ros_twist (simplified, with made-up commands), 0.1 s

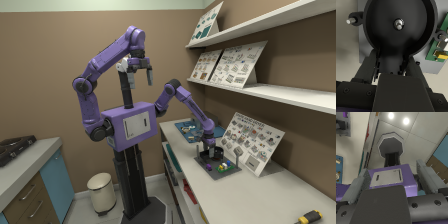R 351 -74 598, 1 0 -100, 0 -100 0, 94. L 482 308 76, 0 0 -100, 91 -41 0, 57. Base. Camera 975 -497 682, -70 65 -30, 70 71 -8

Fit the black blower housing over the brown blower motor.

right_twist: {linear: {x: 0.000, y: 0.000, z: 0.000}, angular: {x: 0.00, y: 0.00, z: 0.00}}
right_gripper: {position: 0.094}
left_twist: {linear: {x: 0.000, y: 0.000, z: 0.000}, angular: {x: -0.01, y: 0.02, z: 0.00}}
left_gripper: {position: 0.071}
cmd_vel: {linear: {x: 0.000, y: 0.000}, angular: {z: 0.00}}
